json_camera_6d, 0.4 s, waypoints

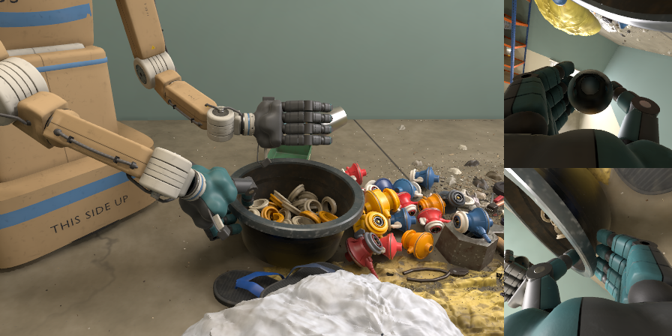R -39 94 835, 42 32 85, -79 59 17, 30, tips 0 -30 179, 43 26 183, 14 26 183, -14 26 183, -43 26 183. L 180 -116 945, 99 0 11, -11 -4 99, 59, tips 0 49 180, 43 -35 184, 14 -35 184, -14 -35 184, -43 -35 184. Camera 624, 2 -88 -47
{"right": {"position": [-0.039, 0.094, 0.835], "rotation": [0.444, 0.744, -0.499, -0.791, 0.587, 0.172], "gripper": 0.030, "thumb": [0.000, -0.030, 0.179], "index": [0.043, 0.026, 0.183], "middle": [0.014, 0.026, 0.183], "ring": [-0.014, 0.026, 0.183], "little": [-0.043, 0.026, 0.183]}, "left": {"position": [0.180, -0.116, 0.945], "rotation": [-0.003, 0.999, 0.045, -0.113, -0.045, 0.993], "gripper": 0.059, "thumb": [0.000, 0.049, 0.180], "index": [0.043, -0.035, 0.184], "middle": [0.014, -0.035, 0.184], "ring": [-0.014, -0.035, 0.184], "little": [-0.043, -0.035, 0.184]}}

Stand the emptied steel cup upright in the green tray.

{"right": {"position": [-0.038, 0.094, 0.834], "rotation": [0.429, 0.750, -0.503, -0.794, 0.579, 0.187], "gripper": 0.016, "thumb": [0.000, -0.016, 0.175], "index": [0.043, 0.020, 0.181], "middle": [0.014, 0.020, 0.181], "ring": [-0.014, 0.020, 0.182], "little": [-0.043, 0.020, 0.182]}, "left": {"position": [0.180, -0.129, 1.014], "rotation": [0.031, 0.949, -0.313, -0.350, 0.303, 0.886], "gripper": 0.044, "thumb": [0.000, 0.034, 0.177], "index": [0.043, -0.028, 0.182], "middle": [0.014, -0.028, 0.182], "ring": [-0.014, -0.028, 0.182], "little": [-0.043, -0.028, 0.182]}}
